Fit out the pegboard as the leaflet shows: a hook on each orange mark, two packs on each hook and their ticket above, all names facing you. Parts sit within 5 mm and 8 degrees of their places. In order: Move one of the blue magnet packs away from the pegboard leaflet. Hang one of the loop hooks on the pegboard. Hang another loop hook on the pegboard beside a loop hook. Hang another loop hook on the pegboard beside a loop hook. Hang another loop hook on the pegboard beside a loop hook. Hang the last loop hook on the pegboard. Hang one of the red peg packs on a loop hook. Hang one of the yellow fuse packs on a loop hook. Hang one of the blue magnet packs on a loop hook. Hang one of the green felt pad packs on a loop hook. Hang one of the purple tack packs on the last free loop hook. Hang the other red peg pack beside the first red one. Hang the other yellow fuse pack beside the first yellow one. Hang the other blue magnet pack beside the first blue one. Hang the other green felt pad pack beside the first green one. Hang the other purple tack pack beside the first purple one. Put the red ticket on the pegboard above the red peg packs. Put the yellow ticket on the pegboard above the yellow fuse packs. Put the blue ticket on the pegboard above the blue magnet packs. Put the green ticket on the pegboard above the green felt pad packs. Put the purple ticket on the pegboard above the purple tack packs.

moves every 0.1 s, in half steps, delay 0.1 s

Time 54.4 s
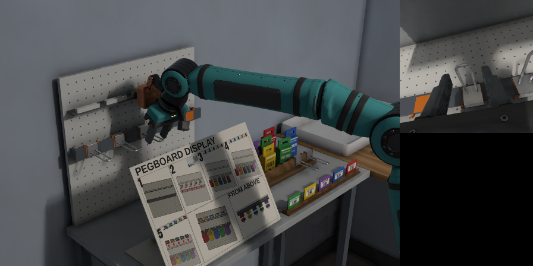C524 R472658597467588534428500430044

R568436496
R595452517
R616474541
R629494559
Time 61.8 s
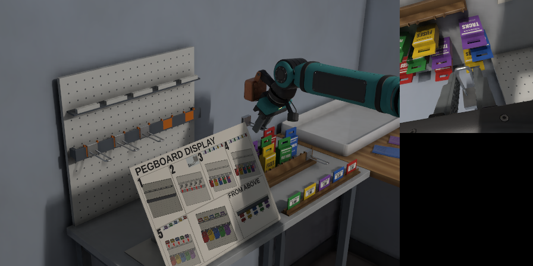C524 R547664629467588535428500431021

R374440440
R374442440
R374442440497498500500
R371448443
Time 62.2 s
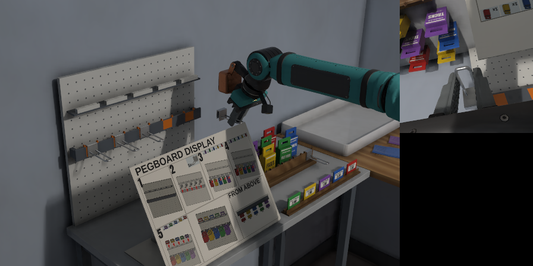C524 R527655620467588535428501431021

R369454446
R372466454
R379482467
R399498480
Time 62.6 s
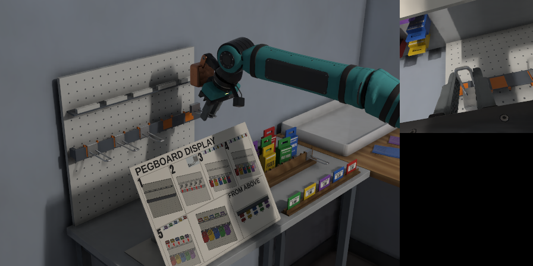C524 R509648613467588534428500430021

R425508491
R452508498
R476504499
hold
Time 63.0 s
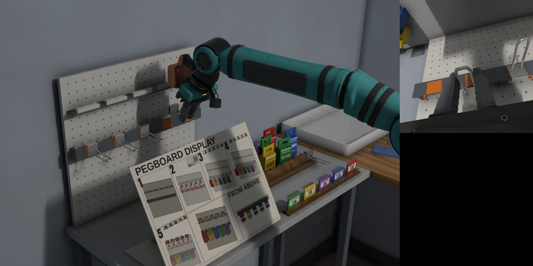C524 R492648610467588534428500430021

hold
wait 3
R504498501
R506498503
hold
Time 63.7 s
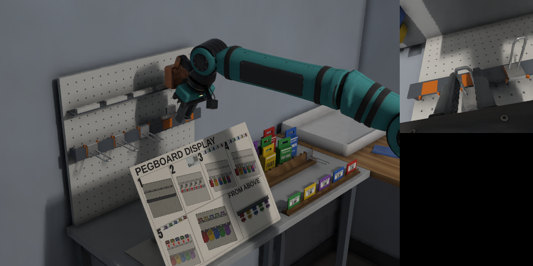C524 R491649610467588534428500430021

R506496500
hold
hold
R493502507
R483506517
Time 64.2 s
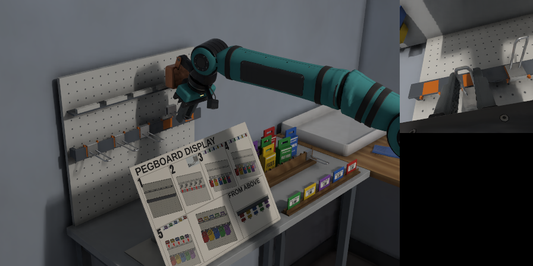C524 R491649610467588534428500430021

R480514520500502500500
R485520516
R494522509
R500522503
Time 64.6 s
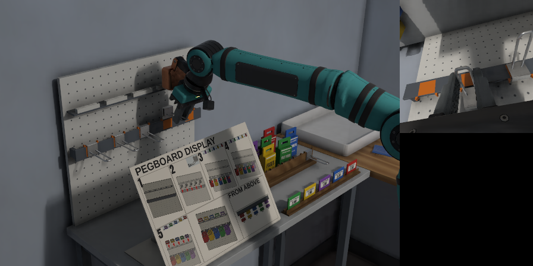C524 R488651613467588534428500431021

R501526501
R503532500
R503534500
R504530498
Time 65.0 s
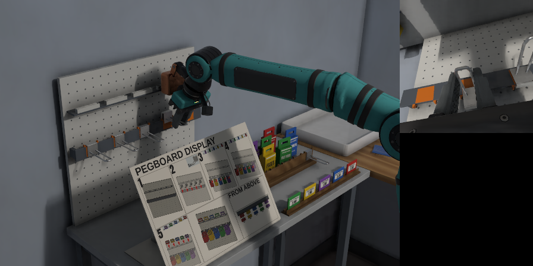C524 R488655613467588534428500431021

R504518498
hold
hold
hold
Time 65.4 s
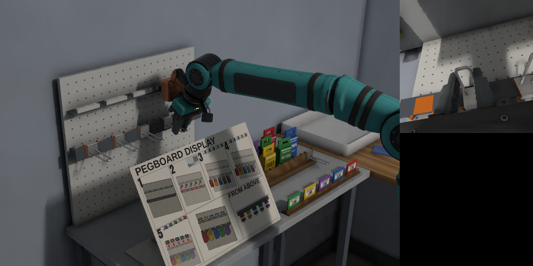C524 R488660613467588534428500431021

R503498500500500500523
hold
hold
hold
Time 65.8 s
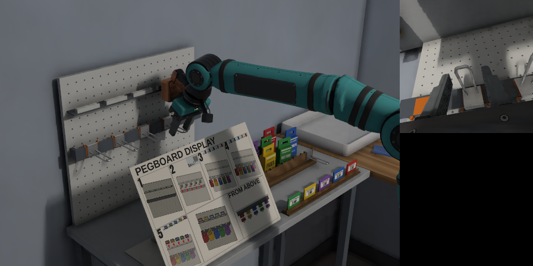C524 R488660613467588534428500431044

R504494499
R510480493
R517462486
R532444481
R549436483
